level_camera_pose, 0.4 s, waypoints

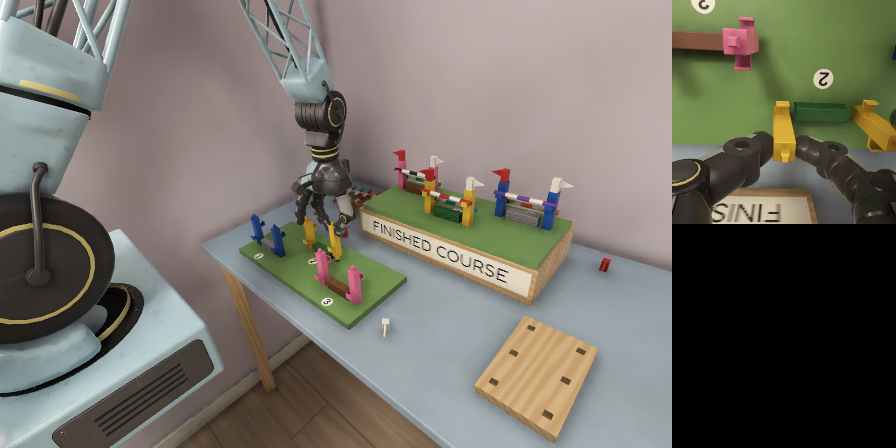R -57 418 725, -3 100 3, -69 -4 72, 12, tips 0 -19 175, 30 94 177, 0 16 177, -30 95 177. Base. Camera 544, -6 50 87, 99 12 0
R486605431497600503431496572012t500500500i500500500m500500500r500500500 B500500500

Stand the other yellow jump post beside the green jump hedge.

R485605431497600503431496573000t500513495m500479491 B500500501
